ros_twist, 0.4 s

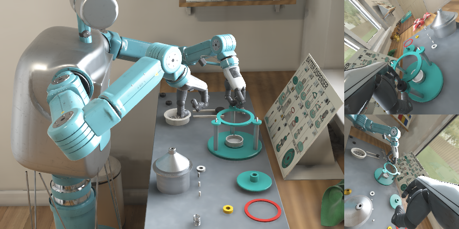R 450 -291 273, 0 0 -100, 77 64 0, 13, tips 17 27 106, 17 67 108, 6 43 74. L 600 62 128, 0 2 -100, -47 88 1, 19, tips 17 -24 107, 17 -70 108, 6 -45 69. Base. Camera 437 -1473 865, -3 89 -45, 100 2 -3

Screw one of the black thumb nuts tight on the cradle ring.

right_twist: {linear: {x: 0.000, y: 0.000, z: 0.000}, angular: {x: 0.00, y: 0.00, z: 0.00}}
right_gripper: {position: 0.013}
right_thumb: {thumb_x: 0.000, thumb_y: 0.000, thumb_z: 0.000}
right_index: {index_x: 0.000, index_y: 0.000, index_z: 0.000}
right_middle: {middle_x: 0.000, middle_y: 0.000, middle_z: 0.000}
left_twist: {linear: {x: -0.006, y: 0.005, z: 0.003}, angular: {x: 0.00, y: 0.00, z: 2.04}}
left_gripper: {position: 0.018}
left_thumb: {thumb_x: 0.000, thumb_y: 0.000, thumb_z: 0.000}
left_index: {index_x: 0.000, index_y: 0.000, index_z: 0.000}
left_middle: {middle_x: 0.000, middle_y: 0.003, middle_z: 0.010}
cmd_vel: {linear: {x: 0.000, y: 0.000}, angular: {z: 0.000}}
